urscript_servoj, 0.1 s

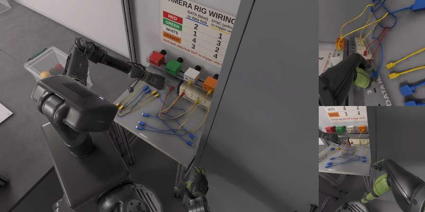R joints 54 82 -90 138 -142 21 -101, 312 -144 135, -14 61 -78, 98 22 0, 96, tips 15 -12 123, 21 106 124, 4 106 125, -13 107 122, -28 104 102. L joints 90 67 -132 88 24 5 11, 532 392 53, 56 24 -79, -39 92 0, 5, tips 16 -29 124, 16 -55 125, 7 -44 63, -10 -43 56, -22 -42 51. Torso joints 469. Base. Camera 61 -356 1085, 30 50 -81, 85 -53 -1
servoj([0.9438, 1.4242, -1.5788, 2.4054, -2.4827, 0.3658, -1.7671]) # right
rq_move(0) # right
set_thumb([0.015, -0.012, 0.123]) # right
set_index([0.021, 0.106, 0.124]) # right
set_middle([0.004, 0.106, 0.125]) # right
set_ring([-0.013, 0.107, 0.122]) # right
set_little([-0.028, 0.104, 0.102]) # right
servoj([1.5725, 1.1654, -2.2970, 1.5432, 0.4154, 0.0945, 0.1950]) # left
rq_move(241) # left
set_thumb([0.016, -0.029, 0.124]) # left
set_index([0.016, -0.055, 0.125]) # left
set_middle([0.007, -0.044, 0.063]) # left
set_ring([-0.010, -0.043, 0.056]) # left
set_little([-0.022, -0.042, 0.051]) # left
set_torso([0.469])
set_base([0.000, 0.000, 0.0000])

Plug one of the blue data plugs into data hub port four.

servoj([1.5888, 1.1270, -2.3209, 1.5294, 0.4192, 0.0717, 0.2095]) # left
rq_move(255) # left
set_thumb([0.019, -0.055, 0.115]) # left
set_index([0.021, -0.032, 0.114]) # left
set_little([-0.022, -0.041, 0.051]) # left
set_base([0.000, 0.000, -0.0001])
